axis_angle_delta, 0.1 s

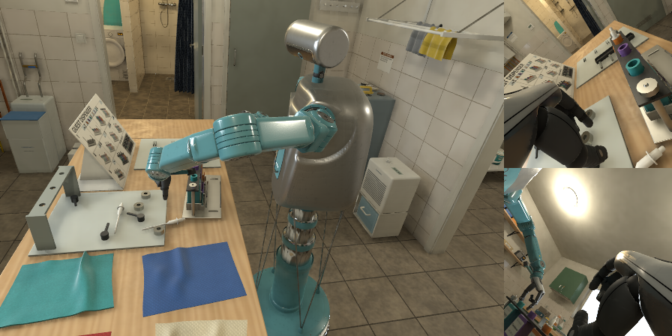R 332 -189 203, 40 84 -37, 16 33 93, 22, tips 17 21 106, 17 72 108, 6 44 74. L 500 257 137, 3 -12 -99, -54 83 -12, 20, tips 15 -22 124, 15 -71 126, 7 -43 74. Base. Camera 143 1079 740, 7 -87 -49, -99 -13 8

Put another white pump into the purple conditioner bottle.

right position: 0.0 0.0 0.1; gripper: 2.2; thumb: 0.0 0.0 0.0; index: 0.0 0.0 0.0; middle: 0.0 0.0 0.0
left position: -0.8 0.5 -3.1; rotation: -0.03 0.58 0.82 2.4; gripper: 2.0; thumb: 0.0 0.0 0.0; index: 0.0 0.0 0.0; middle: 0.0 0.0 0.0
base: 0.0 0.0 0.0
